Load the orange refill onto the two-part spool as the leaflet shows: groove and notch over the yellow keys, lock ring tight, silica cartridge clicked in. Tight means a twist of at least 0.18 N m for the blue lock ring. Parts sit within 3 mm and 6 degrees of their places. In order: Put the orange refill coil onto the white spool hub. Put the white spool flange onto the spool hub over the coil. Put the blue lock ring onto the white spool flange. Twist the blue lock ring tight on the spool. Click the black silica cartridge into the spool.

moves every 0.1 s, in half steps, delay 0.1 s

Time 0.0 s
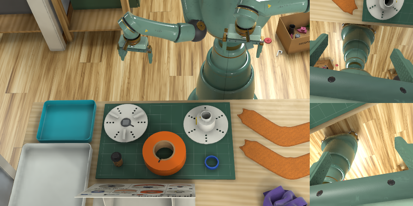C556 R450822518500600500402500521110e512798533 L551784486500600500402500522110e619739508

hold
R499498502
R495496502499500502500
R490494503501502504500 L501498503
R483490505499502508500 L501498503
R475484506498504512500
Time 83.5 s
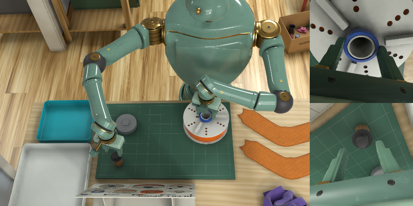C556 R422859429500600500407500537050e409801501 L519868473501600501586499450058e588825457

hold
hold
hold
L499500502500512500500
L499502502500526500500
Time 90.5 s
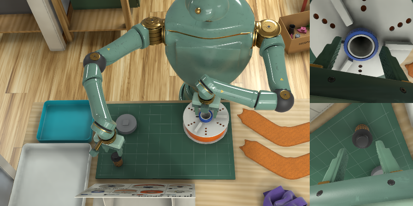C556 R422858429500600500407500537050e409800501 L519867473501600501598499480068e589820457

L500498500501406498500
L500498500501406498500e500466500
L500498500498406499500
L502498501498406499500
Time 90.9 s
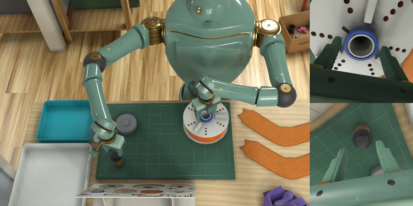C556 R422858429500600500407500537050e409800501 L519867473501600502588498548068e589812457

L501498503500406500500
L499498502500406500500
L499498502500406500500e497468503
L500500500500406500500
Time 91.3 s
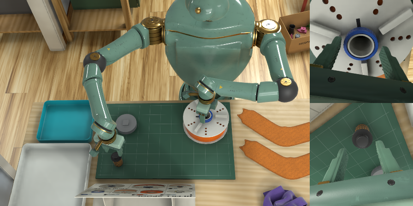C556 R422858429500600500407500537050e409801501 L519867473500600501527499596068e588802457

L502500501500406500500
L501498503498406499500
L501500503498410499500
L500500500500426500500
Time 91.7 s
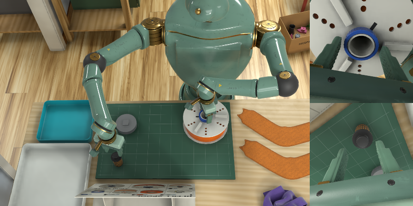C556 R422858429500600500407500537050e409801501 L519867473500600500459500591068e587793459

L500498500502446501500
L499498502500472500500
hold
L501498503500500500500
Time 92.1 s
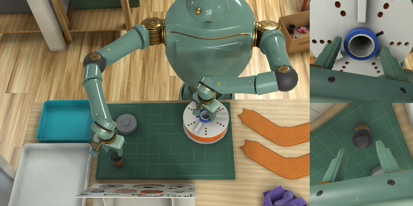C556 R422858429500600500407500537050e409801501 L519867473500600500431500572068e586790460

hold
hold
L500500500
L500502500500500500494
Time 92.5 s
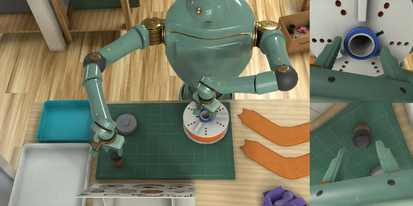C556 R422858429500600500407500537050e409801501 L519867473500600500431500572068e586790460

hold
hold
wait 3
L500498500499500502493
hold
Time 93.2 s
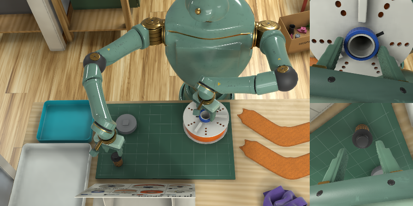C556 R422858429500600500407500537050e409801501 L519867473500600500431500572058e587790460

L500500500500500500493
hold
L500500500500500500493
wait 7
L500500500500516500500
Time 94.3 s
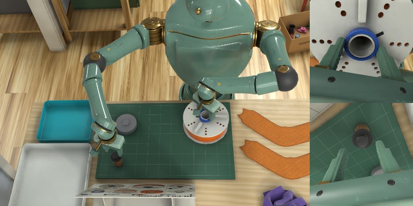C556 R422858429500600500407500537050e409801501 L519867473500600500431500572057e587790460

L500500500500530500500
L500500500500536500500
L500500500499536502500
L500500500499536502500
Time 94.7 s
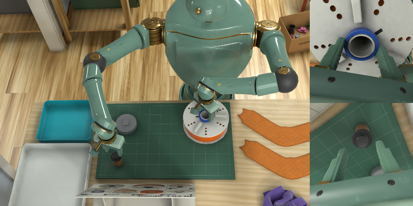C556 R422858429500600500407500537050e409801501 L519868473500600501448499585057e587793459

L502500501500536500500
L502502501500536500500
L501502503500536500500e504524495
L499502502500536500500
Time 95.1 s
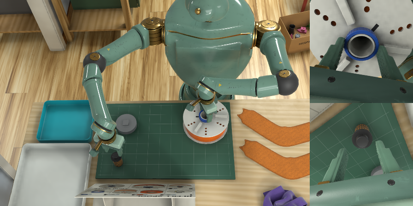C556 R422858429500600500407500537050e409801501 L519868473500600500473500596057e588797458

L499500502500536500500
L499500502500536500500
L500500500500536500500
L500500500500536500500
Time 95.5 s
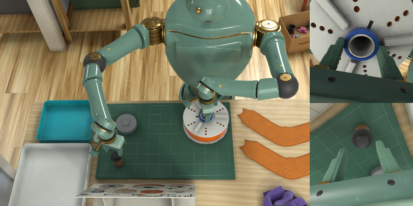C556 R422858429500600500407500537050e409801501 L519868473500600500496500600057e588799458

L500500500500536500500
L500500500500536500500
L502500501499536502500
L500500500499536502500
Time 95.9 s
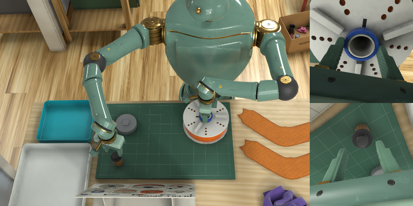C556 R422858429500600500407500537050e409800501 L519868473500600500526500596057e589803457

L500500500500532500500
L500500500500520500500
hold
hold
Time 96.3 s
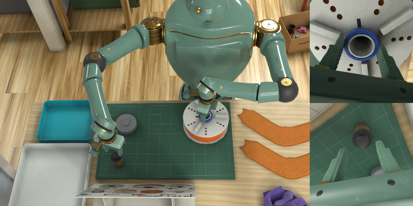C556 R422858429500600500407500537050e409800501 L519868473499600501544500590057e589805457

L500500500500514500500
L500500500500528500500
L500500500500534500500
L500500500500536500500
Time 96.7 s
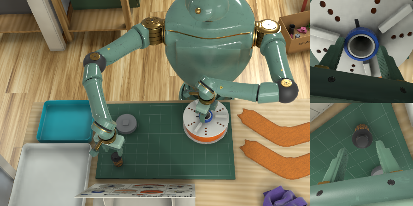C556 R422858429500600500407500537050e409800501 L519868473500600501556500583057e589807457

L500500500500536500500
L500500500500534500500
L500500500500534500500e503522499
L500500500500534500500
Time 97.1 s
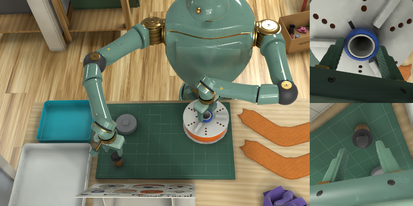C556 R422858429500600500407500537050e409800501 L519868473500600501574500568057e589809457

L500500500500534500500
L500500500500534500500
L500498500500534500500
L500498500500536500500
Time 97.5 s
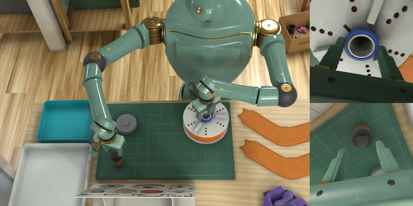C556 R422858429500600500407500537050e409800501 L519868473500600501590500544057e589813457

L500498500499536502500
L500498500499534502500
L500498500499534502500
L500498500499532502500
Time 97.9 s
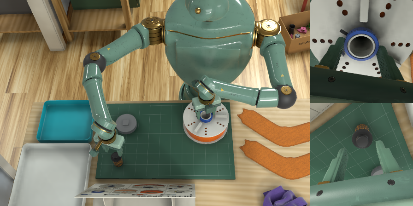C556 R422858429500600500407500537050e409800501 L519868473500600501598500519057e589816457

L500498500499520502500
hold
hold
L500498500497514501500
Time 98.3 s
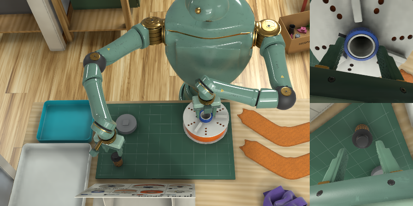C556 R422858429500600500407500537050e409800501 L519868473500600501600500506057e589817457

L500498500499526502500
L500500500499530502500
L500500500499530502500e500520500
L500500500499532502500
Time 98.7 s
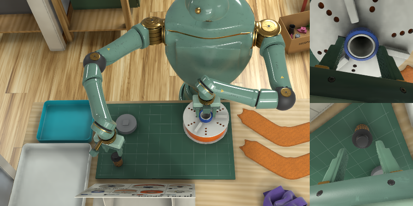C556 R422858429500600500407500537050e409801501 L519868473500600501599500488057e589819457

L500500500499530502500
L500500500499518502500
hold
hold
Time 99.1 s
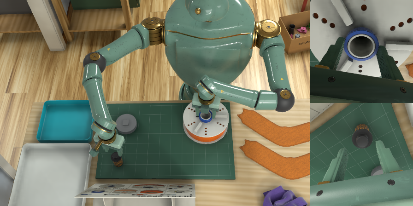C556 R422858429500600500407500537050e409801501 L519868473500600501596500472057e589821457

L500500500499512502500
L500500500499526502500
L502500501499532502500
L502500501499530502500
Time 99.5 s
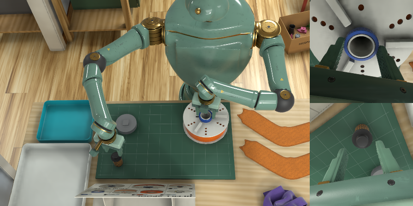C556 R422858429500600500407500537050e409801501 L519868473501600501592500460057e589822457

L502500501501530503500
L502500501502530501500
L502500501500518500500
L502500501499506502500
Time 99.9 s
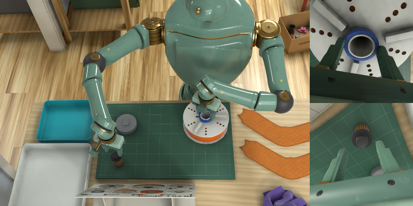C556 R422858429500600500407500537050e409801501 L519868473501600501582500443057e589824457

hold
hold
L502498501502512501500e499514502
L501498503502526501500
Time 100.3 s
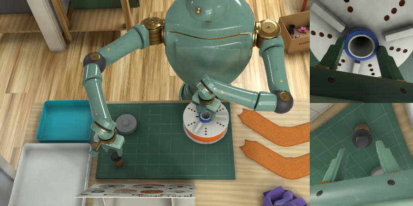C556 R422858429500600500407500537050e409801501 L519868473500600500581500441057e589824457

L501498503500532500500
L499498502499532502500
L499498502499530502500
L499498502500530500500
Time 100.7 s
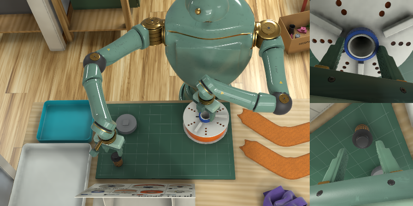C556 R422858429500600500407500537050e409801501 L519868473500600500565500424057e588828458

L499498502502520501500
hold
hold
L499498502500500500514
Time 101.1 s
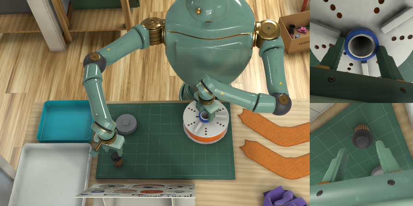C556 R422858429500600500407500537050e409801501 L519868473500600500556500417056e588829458

L499498502500500500508
L499498502500498500500
L502498501500494500500
L502498501500484500500
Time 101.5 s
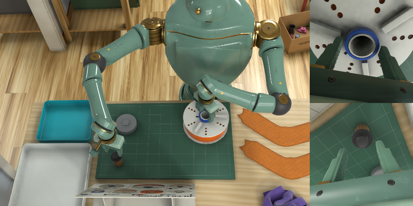C556 R422858429500600500407500537050e409801501 L519868473500600500557500418064e588828458

L502500501500472500500
L502500501500464500500
L500498500500464500500
L500498500500464500500
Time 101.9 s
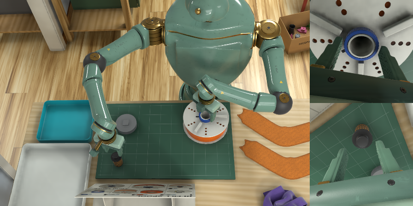C556 R422858429500600500407500537050e409801501 L519868473500600501571500430064e588826457

L499502502500468500500e502496501
L499504502500480500500
L501508503
L501510503
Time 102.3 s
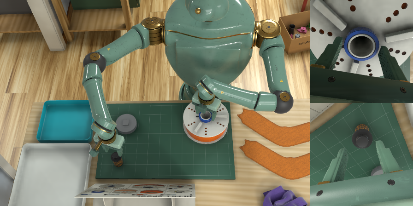C556 R422858429500600500407500537050e409801501 L519868473500600501585500447064e589825457

L500510500
hold
hold
hold
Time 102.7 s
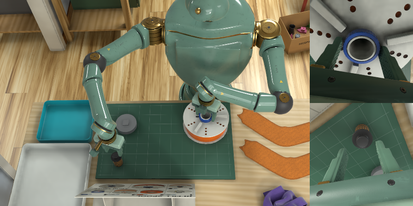C556 R422858429500600500407500537050e409801501 L519870473500600501585500447064e589826458

L501498503499500502460
L501498503500500500460
L501498503500500500460
L501498503500500500490
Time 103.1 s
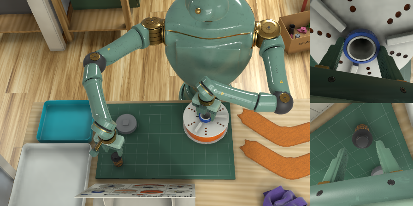C556 R422858429500600500407500537050e409801501 L519870473500600501585500447057e589826458

L501498503500500500490
L501498503500500500490
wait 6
L501498503500504500500
L501498503500508500500
L501498503500512500500
L501498503500512500500
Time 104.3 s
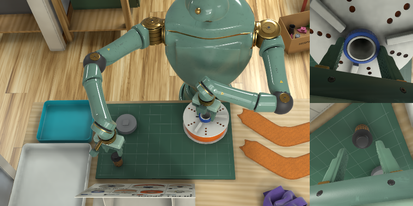C556 R422858429500600500407500537050e409801501 L519870473500600501583500445057e589826458

L501498503500512500500
L501498503500512500500
L501498503500510500500
hold
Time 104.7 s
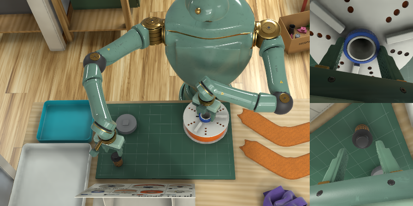C556 R422858429500600500407500537050e409801501 L519870473500600501580500440057e589827458

hold
L502498501500504500514
L502498501500502500507
L502498501500500500500
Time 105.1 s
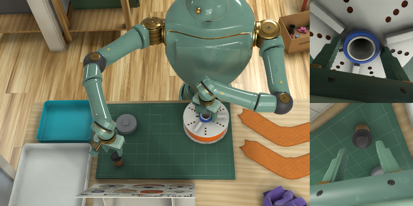C556 R422858429500600500407500537050e409800501 L519870473500600501580500439066e589827458

L500500500500498500500
L500498500
L499496502
L499484502
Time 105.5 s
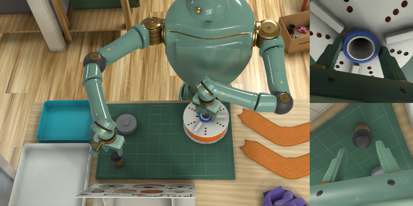C556 R422858429500600500407500537050e409801501 L519870473500600501580500440064e589827458

L500470500
L504452495500492500500
L510440489500482500500
L520438484500474500500
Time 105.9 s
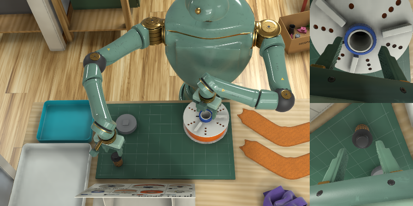C556 R422858429500600500407500537050e409801501 L520860472500600500584500445064e590817457

L529442478500466500500e534448501
L534448476500462500500
L536452477501462498500
L533454478501464498500
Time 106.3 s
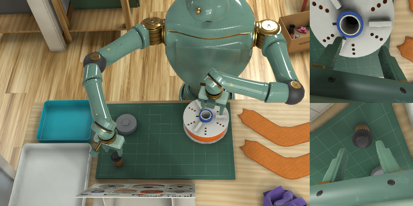C556 R422858429500600500407500537050e409801501 L526850467500600500594500466064e596809457

L533458478500464500500
L536462477500462500500
L536464477500462500500
L536466477500464500500
